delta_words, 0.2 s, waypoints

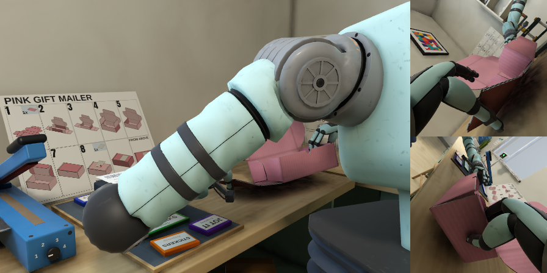R 351 232 1035, -33 94 1, -87 -30 -40, 13, tips 12 26 104, 18 51 104, 6 52 105. L 83 255 871, 42 60 68, -30 80 -53, 81, tips 13 10 103, 18 -89 104, 3 -90 106. Base. Camera 1118, 0 17 98, 100 -1 0

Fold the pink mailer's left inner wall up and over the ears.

R left 5 up 10 near 5 cw 5 tipright 4 open 13t501493500i500507501m499506501 L down 1 away 1 tipaway 0t501500500i499501501 B500500500
